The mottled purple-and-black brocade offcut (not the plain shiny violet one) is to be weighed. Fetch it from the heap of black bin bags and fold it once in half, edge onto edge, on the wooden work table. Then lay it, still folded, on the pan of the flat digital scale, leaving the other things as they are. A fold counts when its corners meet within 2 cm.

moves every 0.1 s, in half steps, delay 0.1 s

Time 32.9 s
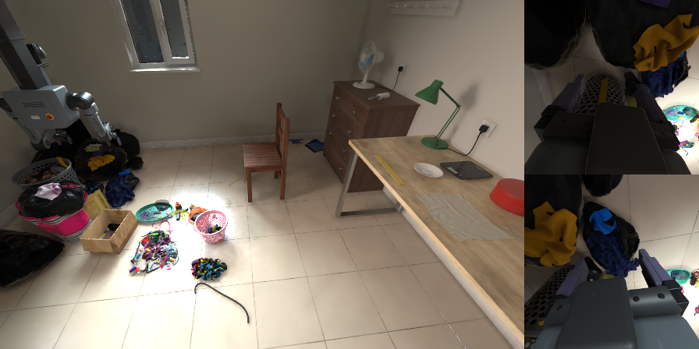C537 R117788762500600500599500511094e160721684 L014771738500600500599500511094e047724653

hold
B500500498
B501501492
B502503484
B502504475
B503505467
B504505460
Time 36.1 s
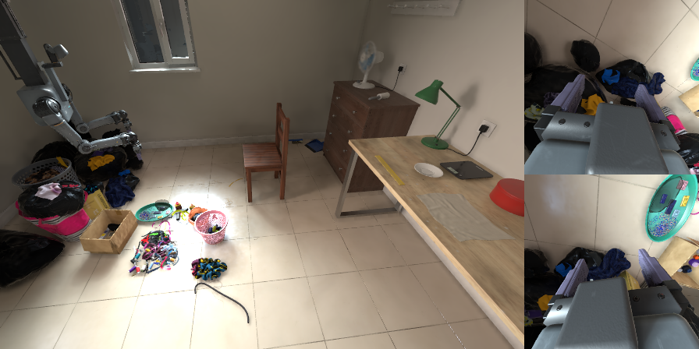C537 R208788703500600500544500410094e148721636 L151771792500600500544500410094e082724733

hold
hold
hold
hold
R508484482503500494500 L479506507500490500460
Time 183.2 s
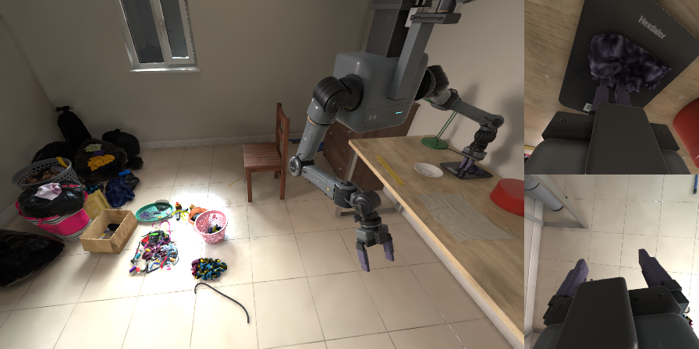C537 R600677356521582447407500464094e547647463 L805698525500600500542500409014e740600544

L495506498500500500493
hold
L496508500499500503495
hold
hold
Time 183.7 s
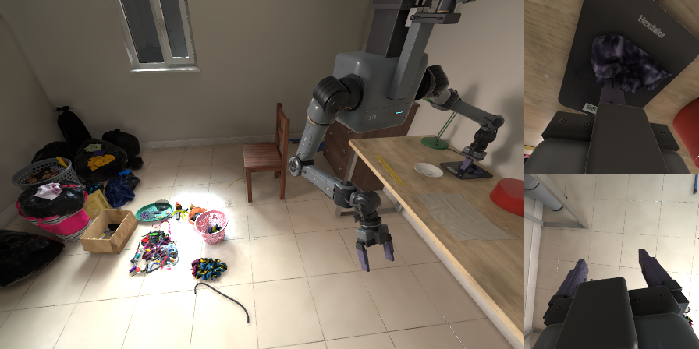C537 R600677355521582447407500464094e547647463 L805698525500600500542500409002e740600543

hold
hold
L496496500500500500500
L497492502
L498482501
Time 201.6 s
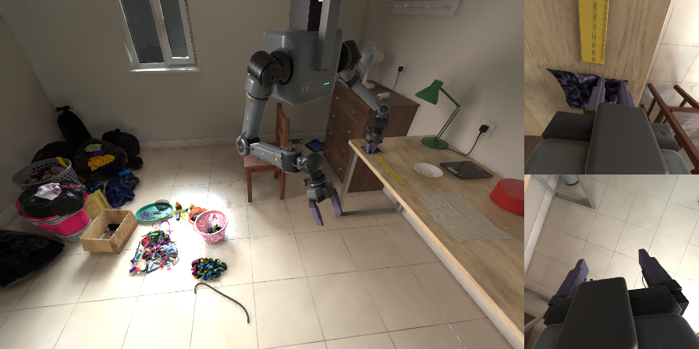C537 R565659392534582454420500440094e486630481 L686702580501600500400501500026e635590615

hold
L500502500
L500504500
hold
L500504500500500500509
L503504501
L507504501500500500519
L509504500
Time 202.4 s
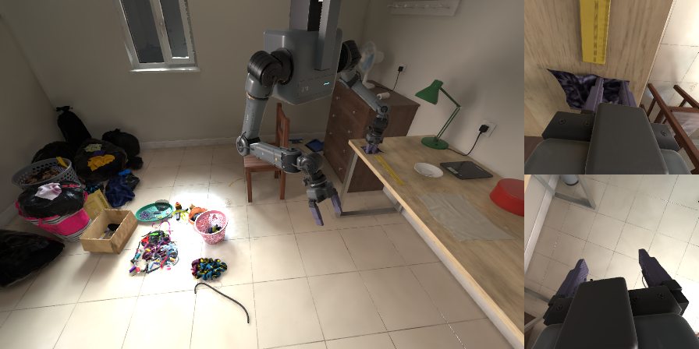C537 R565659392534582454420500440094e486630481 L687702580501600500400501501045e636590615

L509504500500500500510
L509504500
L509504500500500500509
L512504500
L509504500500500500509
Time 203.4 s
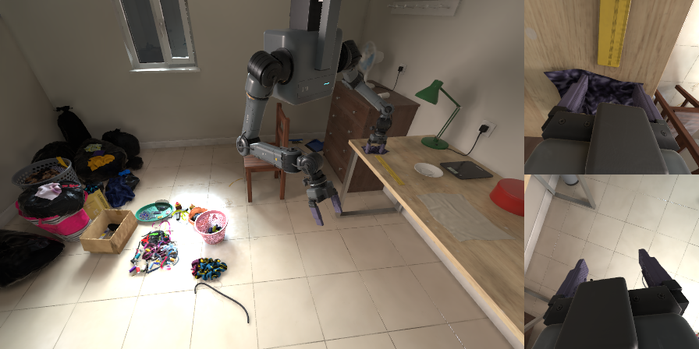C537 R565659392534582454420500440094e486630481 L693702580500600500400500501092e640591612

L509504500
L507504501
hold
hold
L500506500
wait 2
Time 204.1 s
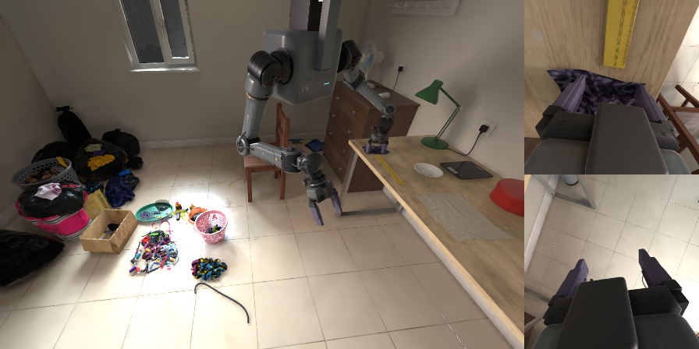C537 R565659392534582454420500440094e486630481 L694702580500600500400500501092e641591611

L500488500
L500474500
L501458502
L501448506500500500460
L505444518500498500460
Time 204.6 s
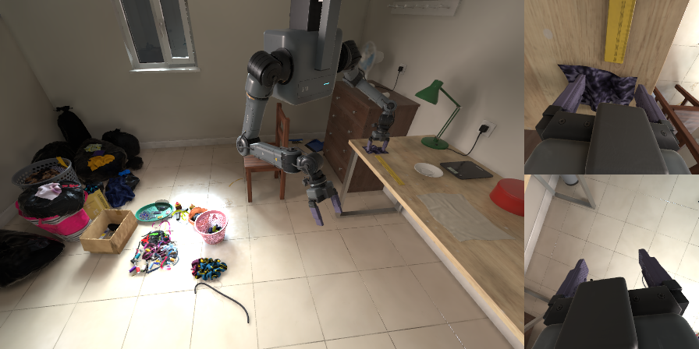C537 R565659392534582454420500440094e486630481 L694694580501600500400501501092e640586615

L509448529500496500460
L509458532500496500460
L507468526500496500500e487494510
L503482514e489504504
Le496504500
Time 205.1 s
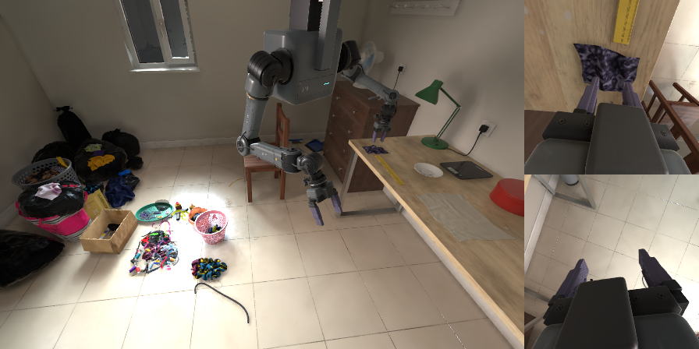C537 R565659392534582454420500440094e486631481 L696683587501600500400501497045e637582619

hold
hold
hold
L501512513500502500509
L502524524
L501534534498504501500
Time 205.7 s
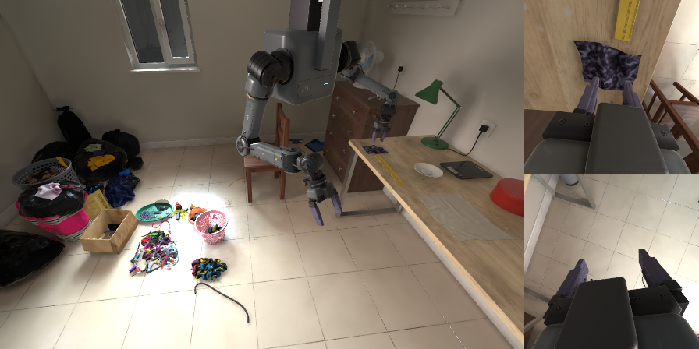C537 R565659392534582454420500440094e486630481 L696686589501600500400501498045e637582618

L502540536
L501542527500504500500
L502540512
L502536503
L500534500
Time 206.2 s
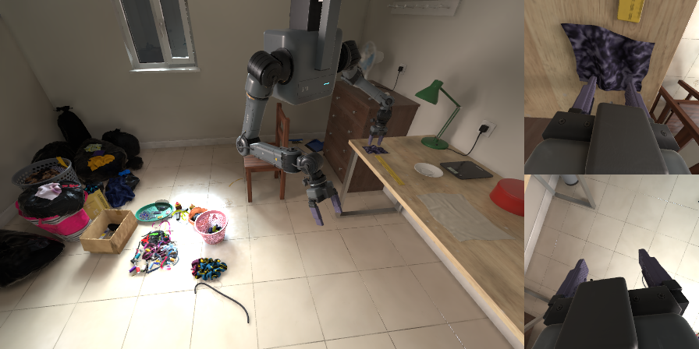C537 R565659392534582454420500440094e486630481 L697697595500600500400500501054e638586616

L500528500
L498520501
L500512500
L500508500
L500506500
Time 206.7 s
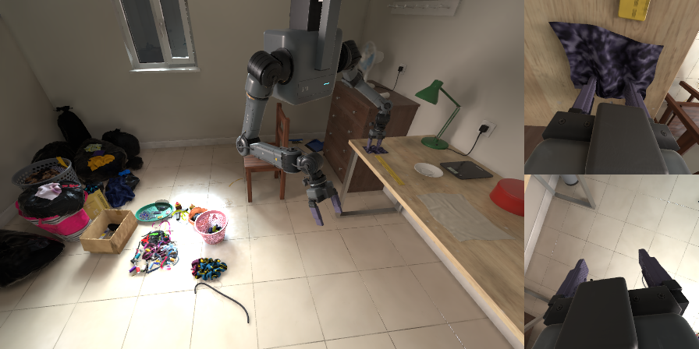C537 R565659392534582454420500440094e486630481 L697702595500600500400500501054e639589614

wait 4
L500502500
L500504500
hold
L500504500500500500509
L504504500
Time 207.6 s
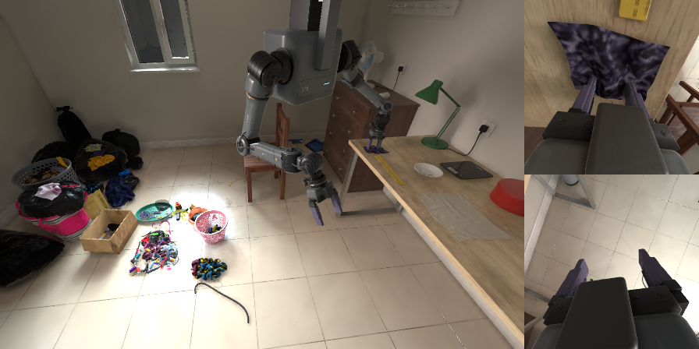C537 R565659392534582454420500440094e486630481 L697702595500600500400500501054e639589613

L509504500500500500519
L511504499
L509504500500500500509
L509504500
L512504500500500500510
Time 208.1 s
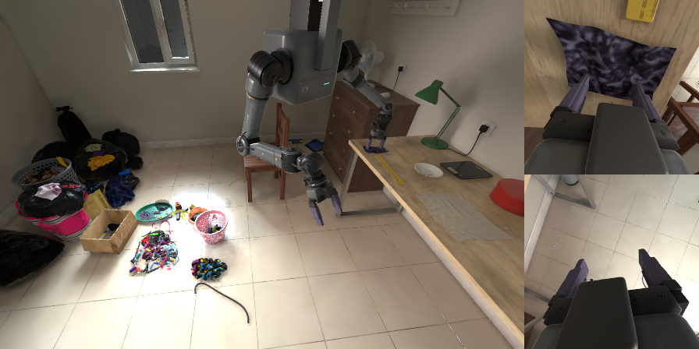C537 R565659392534582454420500440094e486630481 L699702595500600500400500501082e642590612

L512504500
L507504501
L504502500
L502502499
hold
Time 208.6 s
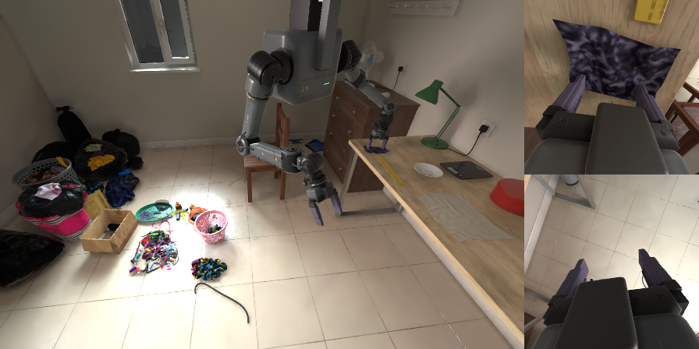C537 R565659392534582454420500440094e486630481 L701702595500600500400500501092e643590611

hold
L500504500
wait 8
L500488500
L499474498
L499458498
L500448496500500500460
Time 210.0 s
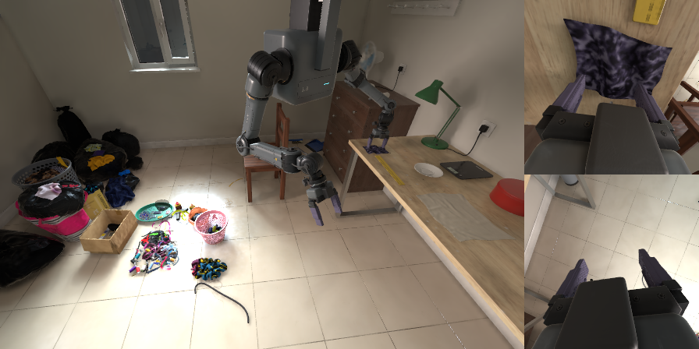C537 R565659392534582454420500440094e486630481 L701698595500600500400500501092e642587613

L499450478500500500460
L497456458500500500460
L497462445
L496466443500500500460
L497472449500500500461
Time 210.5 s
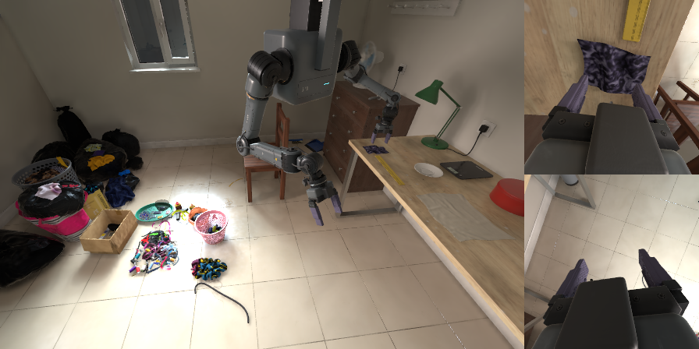C537 R565659392534582454420500440094e486630481 L701686585501600500400501501068e642583615

L497478461
L497488479
hold
hold
hold
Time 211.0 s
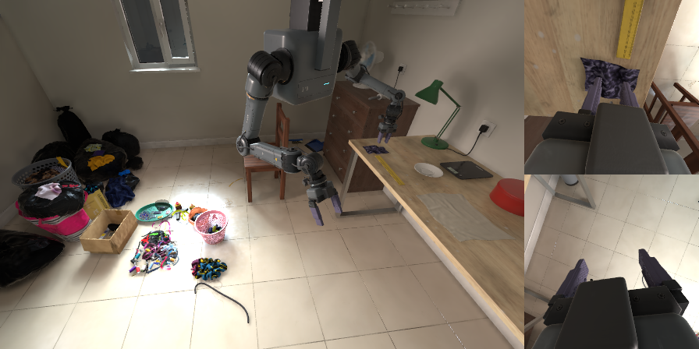C537 R565659392534582454420500440094e486630481 L700682579501600500400501501036e643583615

hold
L503504501500490500520
L505508504500480500500
L505510509500472500500
L508512510500468500500
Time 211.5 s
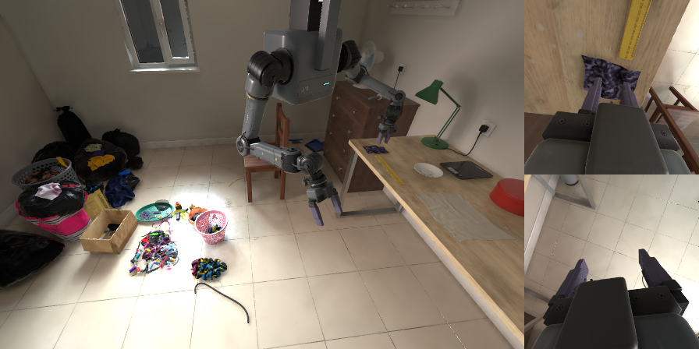C537 R565659392534582454420500440094e486630481 L701683580500600500401500487046e643585614

L509512509500466500500
L509512509500464500500
L508512510500464500500
L508514510500464500500
L508512510500464500500
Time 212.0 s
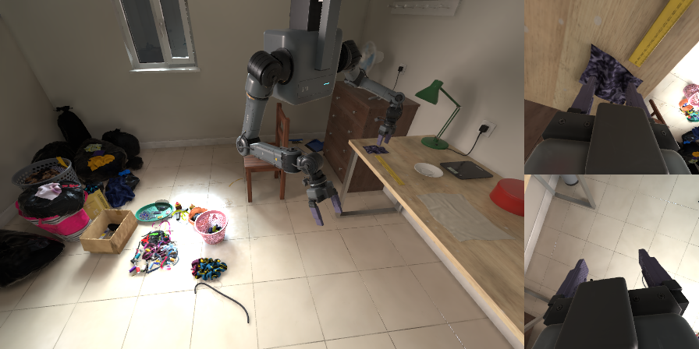C537 R565659392534582454420500440094e486630481 L703687582500600500411500455056e642589612

L509512509500466500500
L509512511500466500500
L508512510500464500500
L507514508500464500500
L507516508502466499500
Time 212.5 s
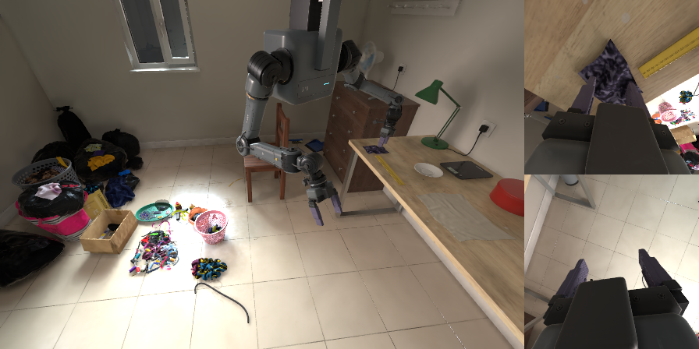C537 R565659392534582454420500440094e486630481 L705690585500600500431500427056e642593609

L506520506502476499500
L505528504500488500500
L502534503500494500500
L500536500
L500530500
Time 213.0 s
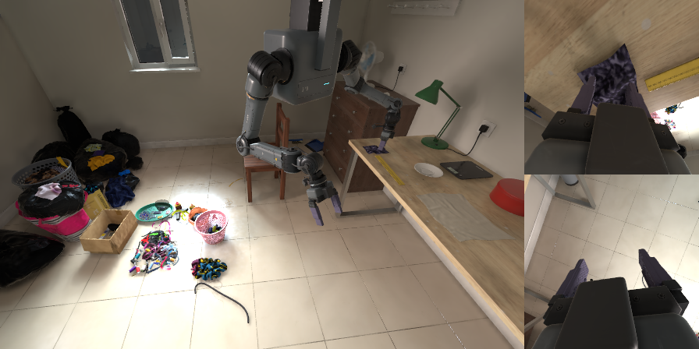C537 R565659392534582454420500440094e486630481 L706698586500600500441500419056e643597605

L500520500
L500514500
L500510500
L500506500
hold
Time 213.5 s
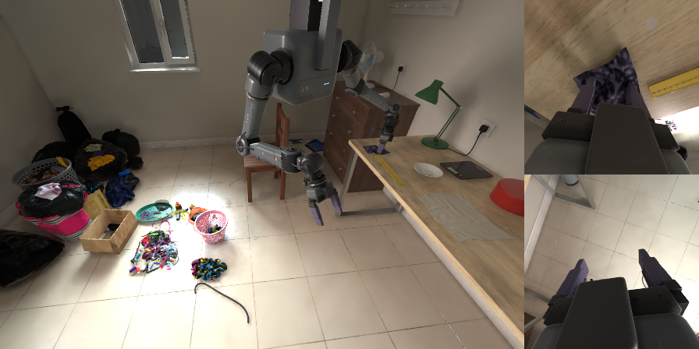C537 R565659392534582454420500440094e486630481 L706702586500600500441500419056e643599604

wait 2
L500502500
L500504500
L500506500
L500508500500500500507
L501506502
L503506505500500500513
L504506507
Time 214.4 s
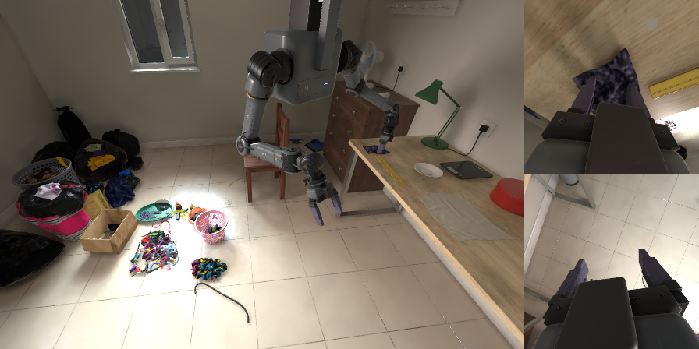C537 R565659392534582454420500440094e486630481 L707702586500600500441500419056e644598603

L502506508500500500514
L501506506
L501506506
hold
hold
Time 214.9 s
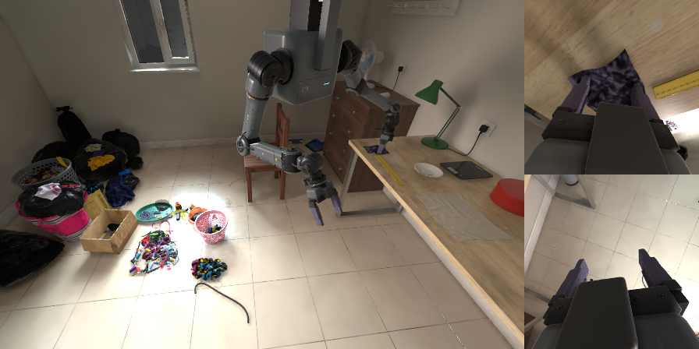C537 R565659392534582454420500440094e486630481 L708702587500600500441500419076e644598603

hold
L497504502
hold
L498506501
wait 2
L499506503500500500506
L500506504
L501506506500500500511
L501506506
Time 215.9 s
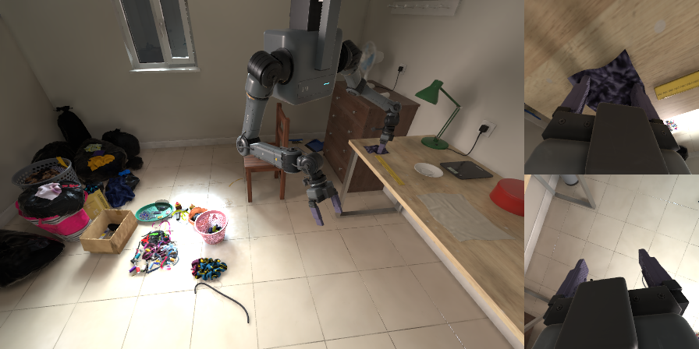C537 R565659392534582454420500440094e486630481 L708702588500600500441500420084e645598603

L500506504
hold
hold
hold
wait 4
L498488501
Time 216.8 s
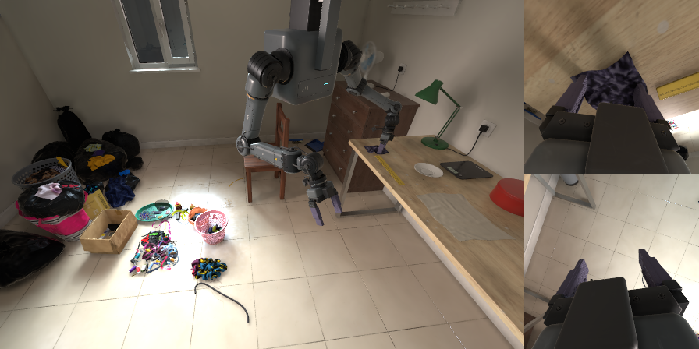C537 R565659392534582454420500440094e486630481 L709702589500600500441500420087e645598603

L498474501
L500458500
L498450497500502500460
L494460494500514500460
L492474493500528500460
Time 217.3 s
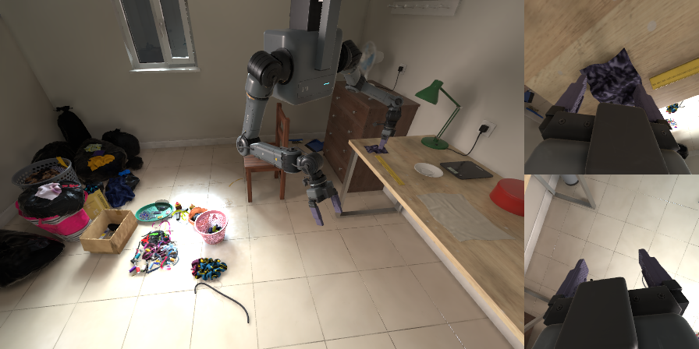C537 R565659392534582454420500440094e486630481 L708692588500600500437500422087e643593608

L491482491500534500500
L491486489500536500460
L490488487500536500472
L489488488500536500500
L489486488500538500500
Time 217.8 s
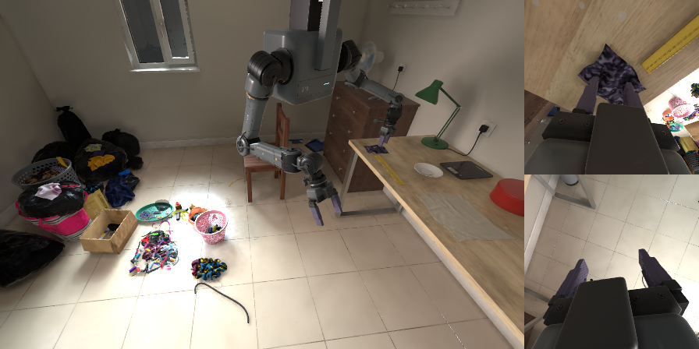C537 R565659392534582454420500440094e486630481 L705688585501600500415501448047e643589611

L489486488501538502500
L490488487501536502500
L490488487500536500500
L489486488500536500500
L490488490500536500500
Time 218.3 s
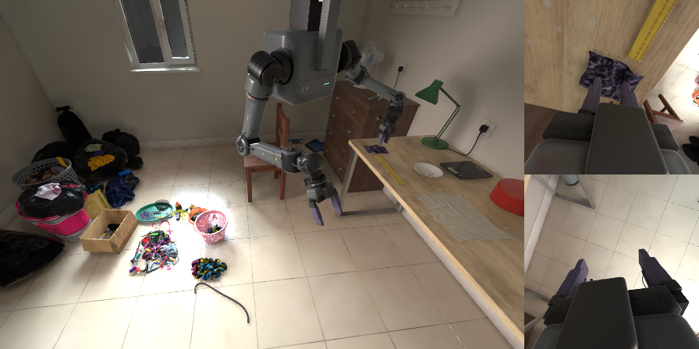C537 R565659392534582454420500440094e486630481 L702684582500600501402501481036e644584614

L492490490498530501500
L493492492498522501500
L495494496500512500500
hold
hold
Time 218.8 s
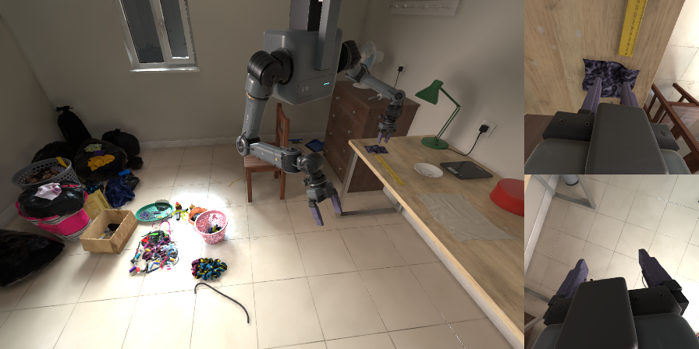C537 R565659392534582454420500440094e486630481 L701682580500600500400500499036e644582615

L500500500500500500500
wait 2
L501512511500500500494
L500526521500502500500
L500536530
L502542533500502500500
L502544529
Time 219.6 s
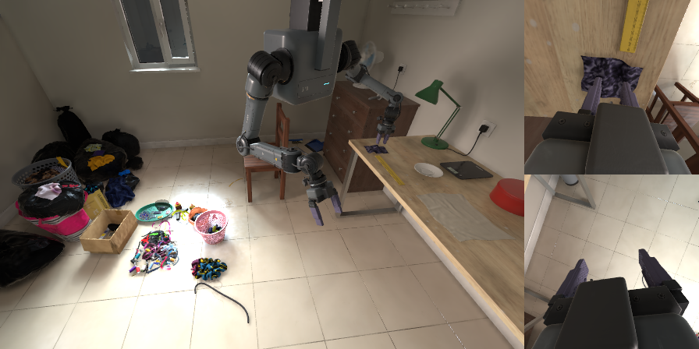C537 R565659392534582454420500440094e486630481 L701688585500600500400500500030e644584614

L500542521
L500540512
L499536503
L500528500
L500520500
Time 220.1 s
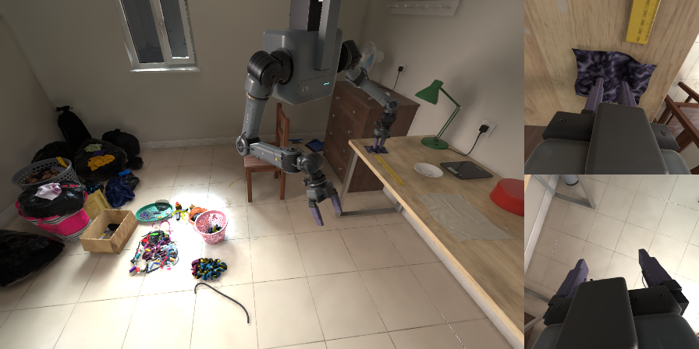C537 R565659392534582454420500440094e486630481 L701699589500600500400500501030e644588611

L500514500
L500510500
L500506500
hold
hold
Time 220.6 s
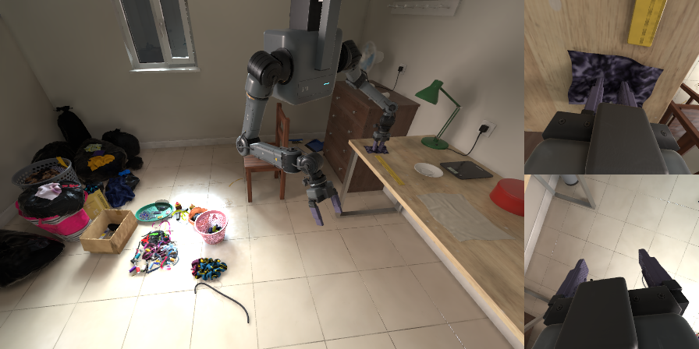C537 R565659392534582454420500440094e486630481 L701702589500600500400500501030e645589610

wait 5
L500502500
L500504500
hold
L500506500500500500490
L500506500500500500490
L500506500500500500490
hold
L497504499500500500490
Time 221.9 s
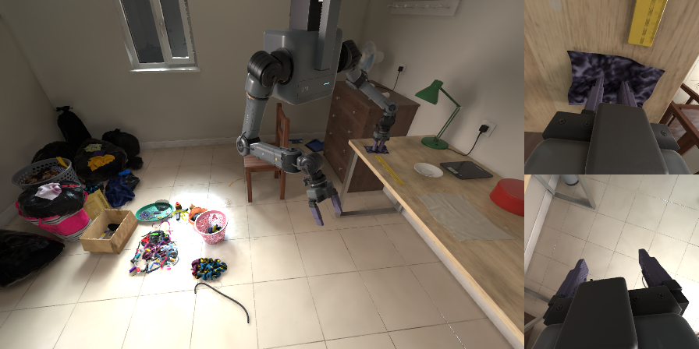C537 R565659392534582454420500440094e486630481 L701702589500600500400500501021e645590610

L496504500500500500490
L497506499500500500491
L498506501500500500495
L497506499500500500495
hold
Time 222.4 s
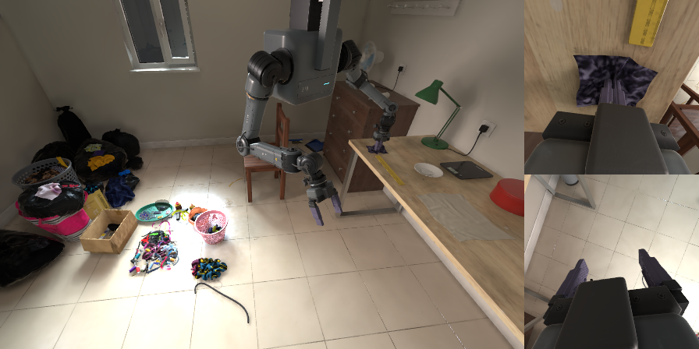C537 R565659392534582454420500440094e486630481 L701702589500600500400500501002e645590610

hold
hold
hold
hold
hold
L497508499
hold
L497506499
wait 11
L497508499
hold
L497506499
hold
hold
hold
hold
hold
hold
hold
hold
hold
L497508499
hold
L497506499
hold
hold
hold
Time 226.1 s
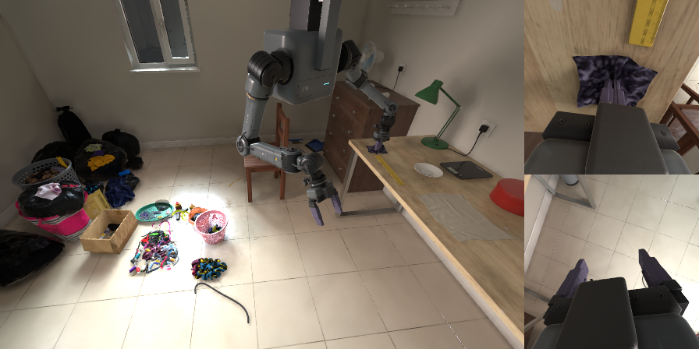C537 R565659392534582454420500440094e486630481 L701702589500600500400500501002e645590610

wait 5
L497494499
L497486499
L503472501
L505458502
L510446501
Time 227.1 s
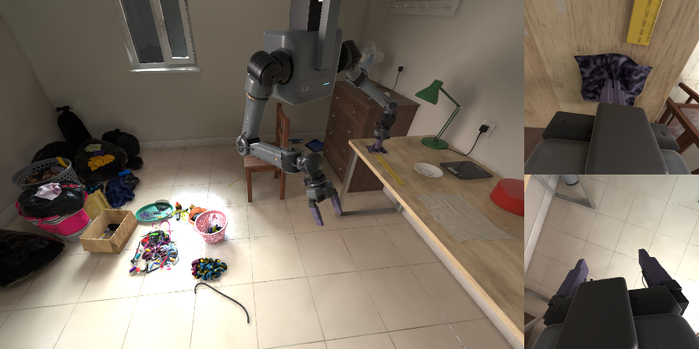C537 R565659392534582454420500440094e486630481 L701696589500600500400500501002e644586612

L514440501
L517436502
L515438503
L513448502
L509460500
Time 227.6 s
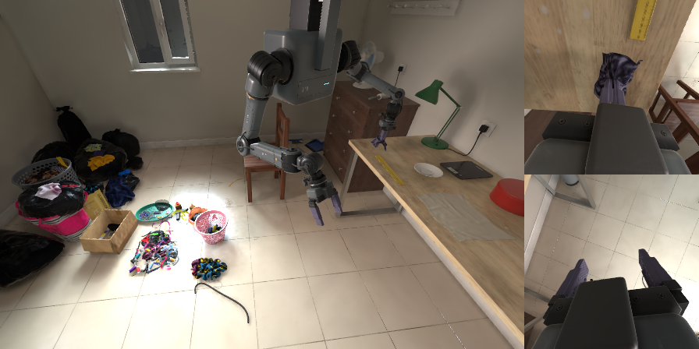C537 R565659392534582454420500440094e486630481 L705680590500600500400500501002e645578616

L504478500
hold
hold
hold
hold
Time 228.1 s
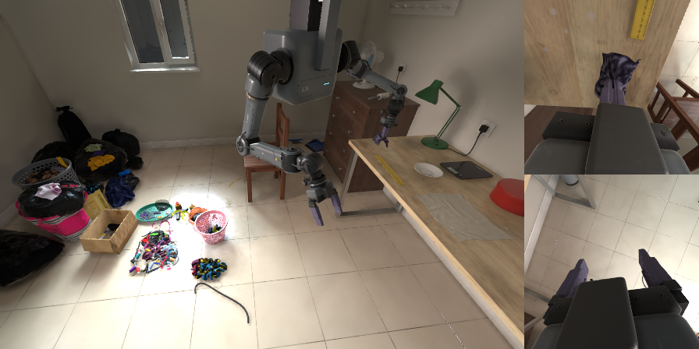C537 R565659392534582454420500440094e486630481 L706677589500600500400500501002e645577616

hold
hold
L503502501501500493500
L505506502499500482500e458522514
L504508503500500475500e432540517
L504510503500500470500e416548514
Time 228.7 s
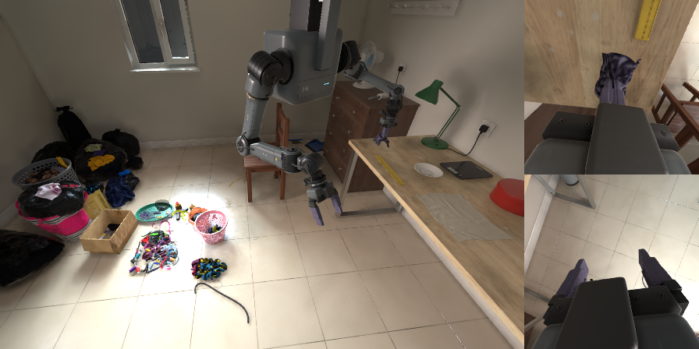C537 R565659392534582454420500440094e486631481 L707678590511599500401511501002e637582619

L508508502499500466500e409548509
L509506504499500466500e408548503
L506506503499500466500e408548494
L506506503499500466500e408546487
L505506502499500466500e412540482
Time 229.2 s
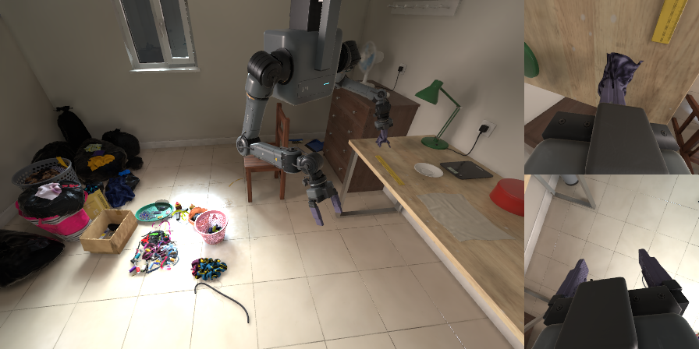C537 R565659392534582454420500440094e486630481 L709680591541591499409541501002e612594619

L508506502501500465500
L506506503501500465500
L506504503499502466500
L505502504500500470500
L504502503501500477500
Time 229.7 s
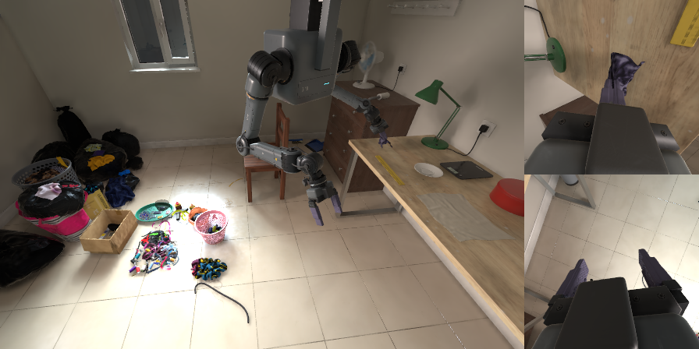C537 R565659392534582454420500440094e486630481 L710681592566575499425566501002e597600615

hold
hold
hold
hold
hold
hold
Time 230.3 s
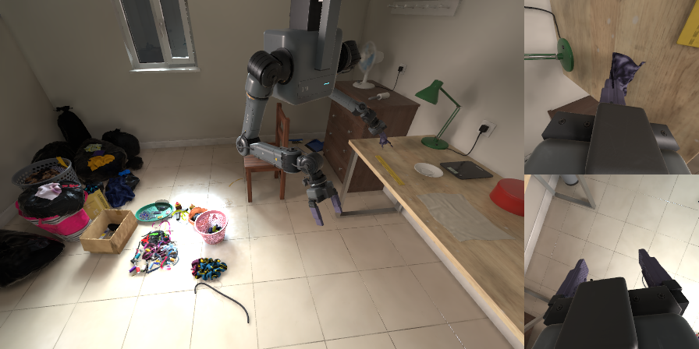C537 R565659392534582454420500440094e486630481 L711681592570571499429570501002e595600614

hold
L502506499499500494500
L503514501499500489500
L500520500500500484500
L500522500501500481500
L497522499499500482500
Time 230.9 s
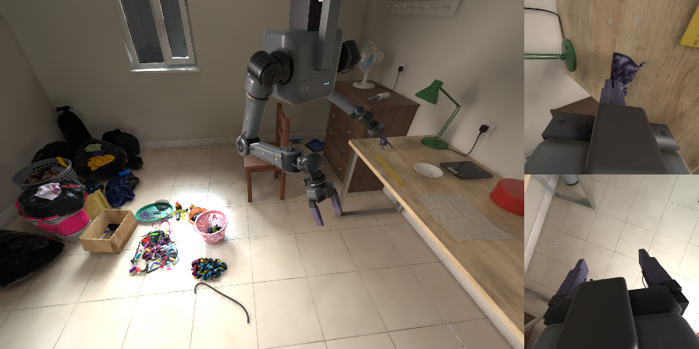C537 R565659392534582454420500440094e486630481 L711684592576564499436576501002e593604611

L494520501499500487500
L484514500501500493500
L475508500
L471508502499498503500
L473508501499500507500
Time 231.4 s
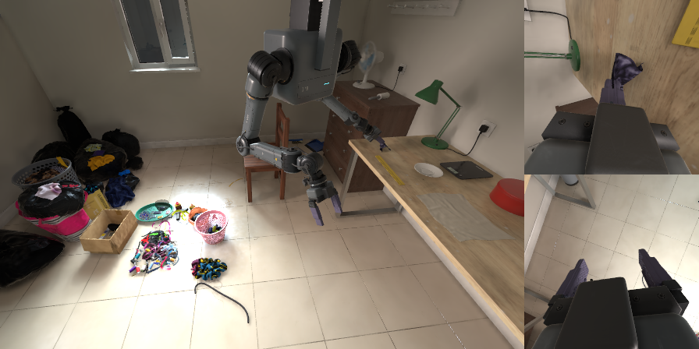C537 R565659392534582454420500440094e486630481 L707689592581558499442581501002e588606608

L472508499501500511500
L472510499500500512500
L475510500500500512500
L482508501500500509500
L493504499
